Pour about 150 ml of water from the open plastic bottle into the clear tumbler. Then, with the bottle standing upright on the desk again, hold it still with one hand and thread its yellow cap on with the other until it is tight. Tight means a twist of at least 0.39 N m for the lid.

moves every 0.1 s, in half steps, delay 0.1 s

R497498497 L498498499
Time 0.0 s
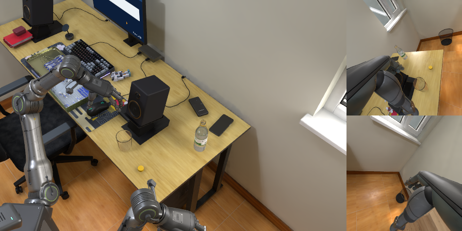C549 R515778357500600500600500496114t518487647i525624648m505625649r485625645l467623622e444787324 L431779497500600500400500504114t518513647i525376648m505376649r485375645l467377622e342780502

L498496499
R498492499e499492502 L498490499e502494501
R498484499e499484502 L497482497e502486501
R498474499e499474502 L497474497e503476503
R495466497e501468502 L497466497e503468503
R497456497e501458502 L498456499e503460503
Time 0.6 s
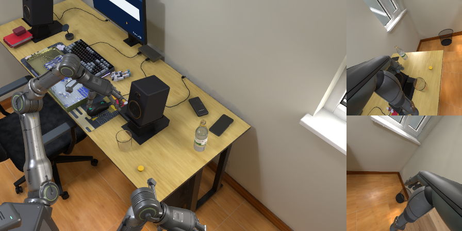C549 R516776357500600500600500496114t518487647i525624648m505625649r485625645l467623622e443785324 L431777497500600500400500504114t518513647i525376648m505376649r485375645l467377622e342778502

R497448497e499450502 L498448499e504450501
R497442497e493438504 L498440499e503442497
R498434499e483426507 L498434499e503436489
R498434499e481424507 L499432498e503434489
R495438497e491434504 L497438497e503442495
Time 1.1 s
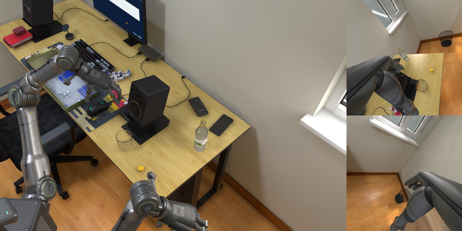C549 R516765357500600500600500496114t518487647i525624648m505625649r485625645l467623622e442773324 L431765497500600500400500504114t518513647i525376648m505376649r485375645l467377622e342766501

R497446497e501448502 L497444497e502448501
R497446497e499446502 L499446498e502448501
R498448499e499448502 L499448498e503450503
R495446497e499448502 L497446497e502450501
R497446497e497446503 L497444497e502448501
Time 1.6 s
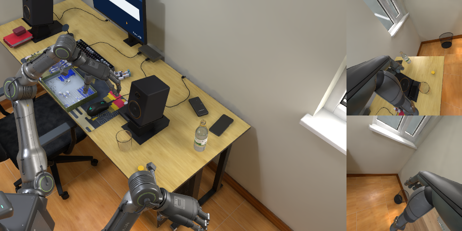C549 R516752357500600500600500496114t518487647i525624648m505625649r485625645l467623622e441760325 L431753497500600500400500504114t518513647i525376648m505376649r485375645l467377622e342754500

R497448497e499448502 L498446499e502450501
R497450497e501450502 L498448499e503452503
R495446497e497448503 L498446499e502450501
R498448499e499448502 L497446497e502450501
R495444497e495442503 L497444497e504446499
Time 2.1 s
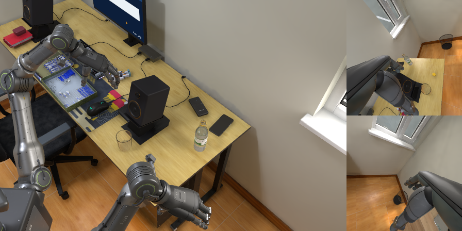C549 R516741357500600500600500496114t518487647i525624648m505625649r485625645l467623622e441749324 L431742497500600500400500504114t518513647i525376648m505376649r485375645l467377622e342743500

R497446497e497446503 L497446497e502448501
R497448497e501450502 L498448499e503450503
R497446497e499446502 L498446499e502448501
R498448499e501450502 L498446499e503450503
R495446497e499446502 L497444497e502446501
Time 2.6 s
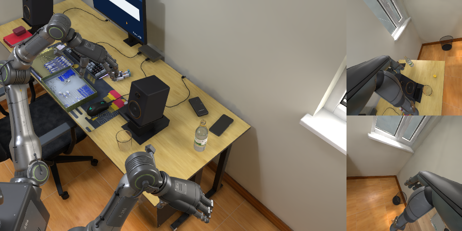C549 R516730357500600500600500496114t518487647i525624648m505625649r485625645l467623622e441737324 L431730497500600500400500504114t518513647i525376648m505376649r485375645l467377622e342731500

R495444497e497444503 L497442497e504446499
R495448497e499448502 L497446497e502448501
R497448497e497446503 L497446497e504448501
R497448497e497446503 L497446497e504450501
R497446497e497444503 L498446499e504448501
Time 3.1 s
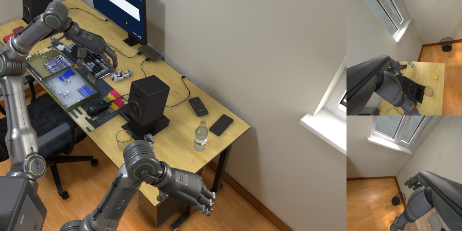C549 R516718357500600500600500496114t518487647i525624648m505625649r485625645l467623622e441726324 L431719497500600500400500504114t518513647i525376648m505376649r485375645l467377622e342720500

R495446497e499448502 L498446499e503450503
R495446497e499448502 L497446497e503448503
R495448497e499448502 L497446497e502448501
R497448497e497446503 L497446497e504448501
R497448497e497446503 L497446497e504448501
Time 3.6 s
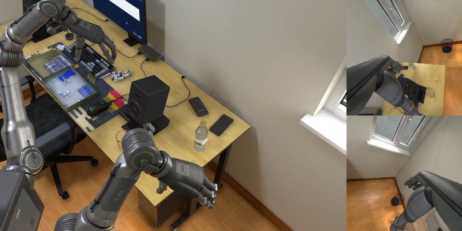C549 R516706357500600500600500496114t518487647i525624648m505625649r485625645l467623622e441714324 L431707497500600500400500504114t518513647i525376648m505376649r485375645l467377622e342708500

R497446497e497444503 L497444497e504448501
R495446497e499446502 L498444499e504448501
R495448497e502452501 L498448499e503452505
R495456497e512464499 L498454499e505458511
R497464497e515474500 L497464497e504468515
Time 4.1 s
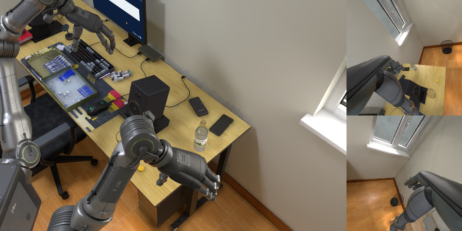C549 R516695357500600500600500496114t518487647i525624648m505625649r485625645l467623622e442703324 L431696497500600500400500504114t518513647i525376648m505376649r485375645l467377622e342697500

R497474497e508478500 L497472497e504476509
R497482497e501482502 L497480497e503484505
R495490497
hold
hold
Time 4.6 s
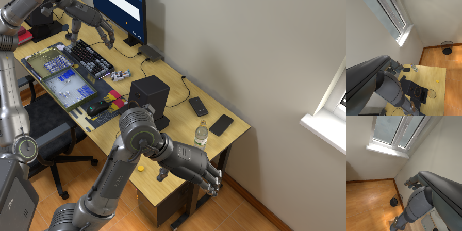C549 R516690357500600500600500496114t518487647i525624648m505625649r485625645l467623622e444699324 L431690497500600500400500504114t518513647i525376648m505376649r485375645l467377622e342692502

hold
L516508500496486499500t500498501i500502501m500502500r500502500l500501501
L536520503493470498500t500495501i500505501m500505500r500505500l500503502
L553532505489458497500t500496501r500505500
L562536506486452495500t500495501i500502500m500501500l500503502
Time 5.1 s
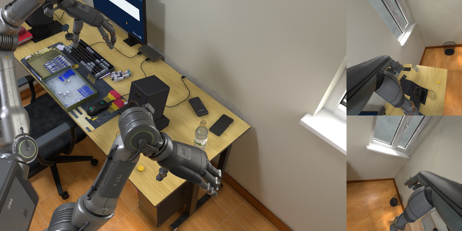C549 R515689357500600500600500496114t518487647i525624648m505625649r485625645l467623622e444699324 L433692497500600498400500496114t518510648i525379649m505378649r485377645l467378623e343692502

L570542506485446491500t500489502i500504501m500501500
L578548506484442488500t500498500i500501500r500501500
L584552505481438484500t500495501i500503501m500503500
L588554504480438480500t500506499i500498499m500501500
L590556503479440475500
